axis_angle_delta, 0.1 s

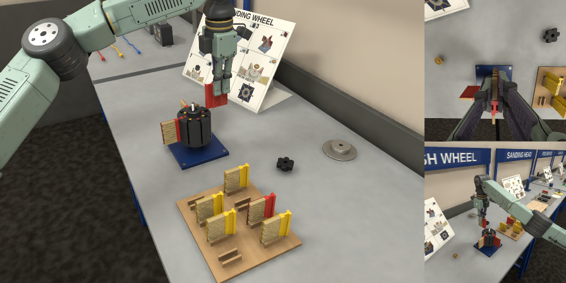R 823 171 1031, 0 1 -100, 0 -100 -1, 8. Base. Camera 500 -479 1396, 33 73 -60, 90 -43 -2

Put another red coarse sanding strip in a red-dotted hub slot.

position: -0.2 0.2 -0.1; rotation: -0.96 0.28 0.00 0.5; gripper: 0.0
